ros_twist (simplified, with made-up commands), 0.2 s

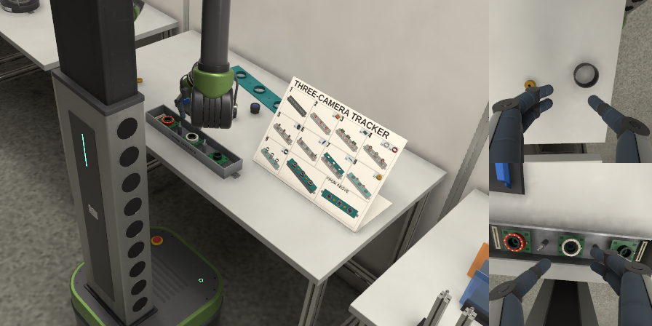R 211 2 102, 0 0 -100, 19 -98 0, 59, tips 0 -38 145, 12 37 146, -12 38 147. L 207 417 101, 0 0 -100, -99 13 0, 52, tips 0 35 145, 12 -34 146, -12 -34 147. Base. Camera -754 -1090 1123, 58 51 -63, 70 -71 8

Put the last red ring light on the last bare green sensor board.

right_twist: {linear: {x: -0.006, y: 0.013, z: 0.001}, angular: {x: -0.01, y: -0.01, z: 0.00}}
right_gripper: {position: 0.059}
right_thumb: {thumb_x: 0.000, thumb_y: 0.000, thumb_z: 0.000}
right_index: {index_x: 0.000, index_y: 0.000, index_z: 0.000}
right_middle: {middle_x: 0.000, middle_y: 0.000, middle_z: 0.000}
left_twist: {linear: {x: -0.005, y: 0.013, z: -0.005}, angular: {x: -0.01, y: -0.01, z: 0.00}}
left_gripper: {position: 0.052}
left_thumb: {thumb_x: 0.000, thumb_y: 0.000, thumb_z: 0.000}
left_index: {index_x: 0.000, index_y: 0.000, index_z: 0.000}
left_middle: {middle_x: 0.000, middle_y: 0.000, middle_z: 0.000}
cmd_vel: {linear: {x: 0.028, y: -0.080}, angular: {z: 0.00}}
